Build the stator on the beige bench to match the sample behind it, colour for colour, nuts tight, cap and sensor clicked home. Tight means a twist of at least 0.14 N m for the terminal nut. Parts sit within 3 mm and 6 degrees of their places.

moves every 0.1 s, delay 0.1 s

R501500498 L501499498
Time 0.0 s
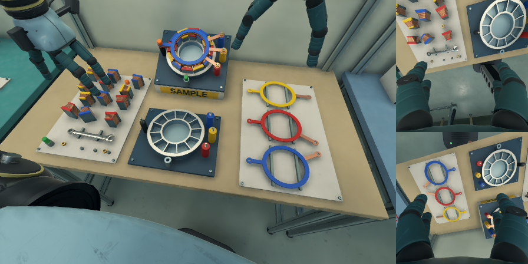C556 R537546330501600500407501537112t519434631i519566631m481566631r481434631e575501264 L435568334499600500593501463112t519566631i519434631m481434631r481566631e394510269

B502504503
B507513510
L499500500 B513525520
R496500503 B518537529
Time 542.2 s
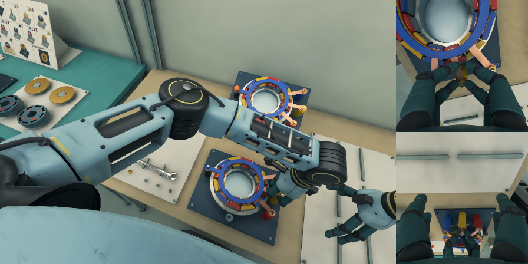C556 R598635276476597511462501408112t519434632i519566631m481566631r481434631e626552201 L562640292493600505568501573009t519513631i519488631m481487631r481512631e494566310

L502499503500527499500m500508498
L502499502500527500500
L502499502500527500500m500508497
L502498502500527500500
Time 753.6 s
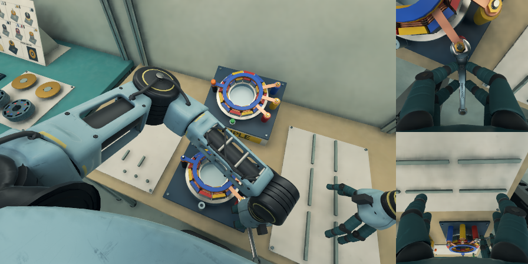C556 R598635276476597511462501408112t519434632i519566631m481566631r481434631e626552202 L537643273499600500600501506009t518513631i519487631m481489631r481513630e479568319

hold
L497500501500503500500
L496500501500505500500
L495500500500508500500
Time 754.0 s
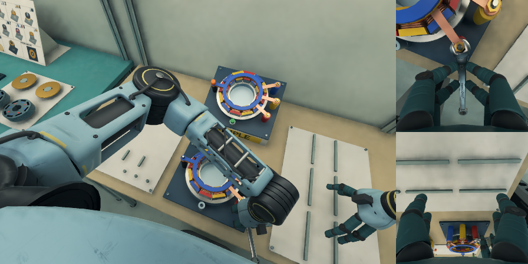C556 R598635276476597511462501408112t519434632i519566631m481566631r481434631e626552202 L537643274499600500600501503009t518512631i519487631m481489630r481513630e479567320

L494500500500510500500
L493499500500512500500
L493499500499512500500
L493499501499511500500
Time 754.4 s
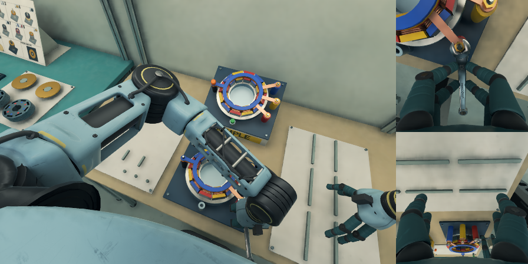C556 R598635276476597511462501408112t519434632i519566631m481566631r481434631e626552202 L536643273499600500600501492010t518512631i519487631m481489630r481513630e479567320

L494500501500508500500
L496500501500505500500
hold
hold
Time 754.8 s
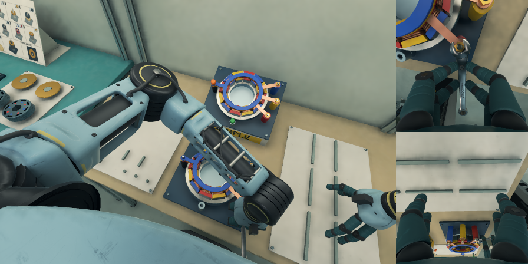C556 R598635276476597511462501408112t519434632i519566631m481566631r481434631e626552202 L535643273499600499599501485010t518513631i519487631m481489630r481513630e478566321

L498500501500501500500
hold
hold
L497500501500502500500
L496500501500504500500
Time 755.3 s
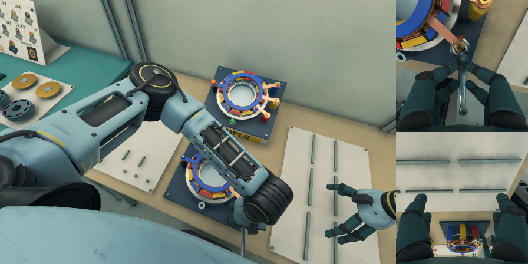C556 R598635276476597511462501408112t519434632i519566631m481566631r481434631e626552202 L535643273499600499599501484010t518512631i519487631m481489630r481513630e478566321

L495500501500507500500
L495500501500509500500
L495500501500509500500
L495500501500507500500
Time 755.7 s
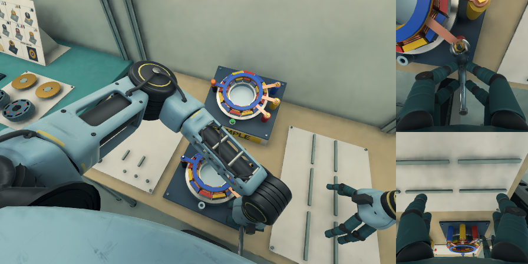C556 R598635276476597511462501408112t519434632i519566631m481566631r481434631e626552202 L534643274499600500597501477010t518512631i519487631m481489630r481513630e478566321

hold
hold
L498499501
hold
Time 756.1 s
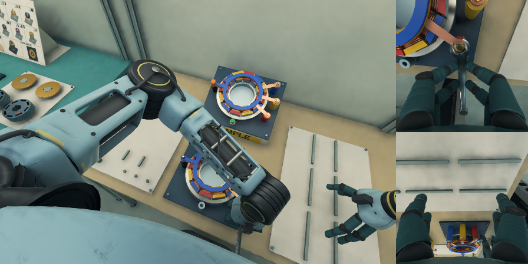C556 R598635276476597511462501408112t519434632i519566631m481566631r481434631e626552202 L533643274499600500596501472010t518513631i519487631m481489630r481513630e477565321

Lm500520490r500478488
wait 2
L498500501500502500500
L497500501500504500500
L496500501500506500500
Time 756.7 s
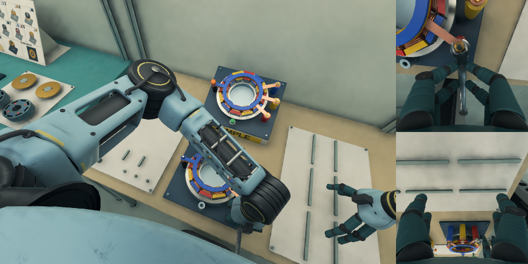C556 R598635276476597511462501408112t519434632i519566631m481566631r481434631e626552202 L533643274499600500596501472010t518512631i519487631m481489630r481513630e477565321

L495500502500508500500
L495500502500507500500
L496500502500506500500
L497499501500504500500
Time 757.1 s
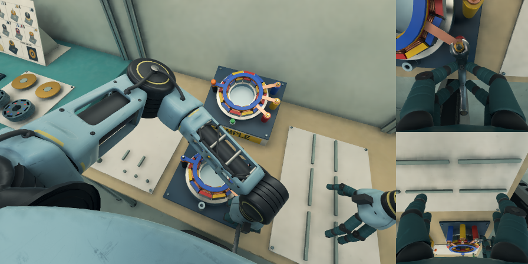C556 R598635276476597511462501408112t519434632i519566631m481566631r481434631e626552202 L532643274499600500594501465010t518512631i519487631m481489630r481513630e477564322

hold
hold
L498500501
hold
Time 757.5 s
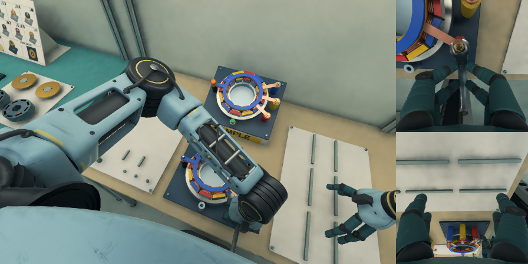C556 R598635276476597511462501408112t519434632i519566631m481566631r481434631e626552202 L532643274499600500593501462010t518512631i519487631m481489630r481513630e477564322

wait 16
L499500500500498500500
L500499500500495500500
L501499500500493500500
L502500499500493500500
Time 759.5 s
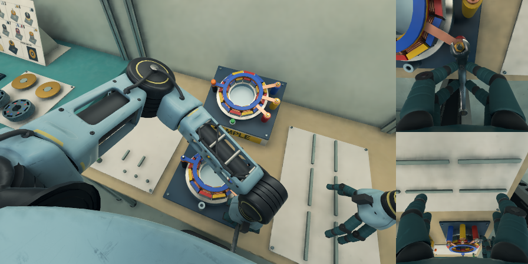C556 R598635276476597511462501408112t519434632i519566631m481566631r481434631e626552202 L532643274499600500594501466010t518513631i519487631m481489630r481513630e477564321

L501500497500494500500
L500499494
L499499492
L499499491
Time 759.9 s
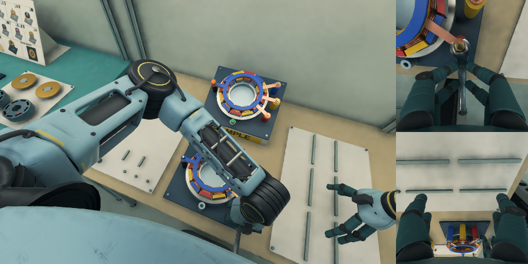C556 R598635276476597511462501408112t519434632i519566631m481566631r481434631e626552201 L533643273499600500596501471009t518513631i519487631m481489631r481513630e478565320

L499500490
L499500491500499500500
L502499492500495500500
L504499493500490500500
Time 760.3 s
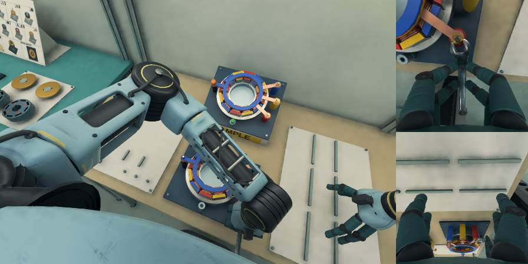C556 R598635276476597511462501408112t519434632i519566631m481566631r481434631e626552201 L533643270499600500596501472009t518512631i519487631m481489631r481513630e480566320

L508499495500485500500
L510500496500481500500t500485494i499522490
L512499499500479500500
L512499500500478499500
